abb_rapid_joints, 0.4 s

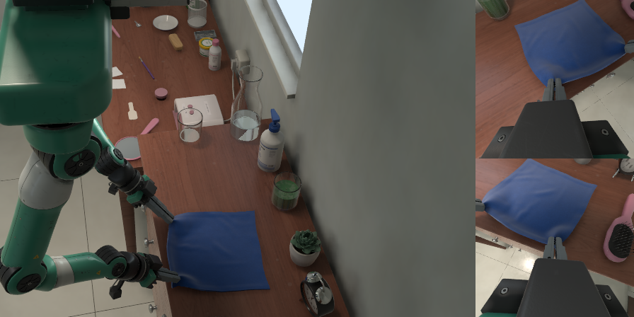R joints -29 -34 94 -15 -20 19, 191 -116 992, 61 25 -75, 38 -93 0, 3. L joints -58 -29 92 -42 -35 65, 190 77 992, 61 -24 -75, -37 -93 0, 3. Torso joints 595. Base. Camera 141 -1002 2420, 14 66 -74, 99 -14 7
T_ROB_R: MoveAbsJ [-29.3,-33.6,94.0,-14.6,-19.8,19.0], vmax, fine, tool0;
T_ROB_R: g_MoveTo 2.8;
T_ROB_L: MoveAbsJ [-57.6,-29.3,92.5,-42.3,-35.3,65.3], vmax, fine, tool0;
T_ROB_L: g_MoveTo 2.8;
Set_torso [595.0];
Set_base [0.0,0.0,0.0];

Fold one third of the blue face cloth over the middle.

T_ROB_R: MoveAbsJ [-22.9,-33.4,98.9,-1.9,-24.8,2.7], vmax, fine, tool0;
T_ROB_R: g_MoveTo 0.0;
T_ROB_L: MoveAbsJ [-50.7,-29.3,97.1,-33.8,-35.7,51.7], vmax, fine, tool0;
T_ROB_L: g_MoveTo 0.1;
Set_base [-0.1,0.1,0.0];
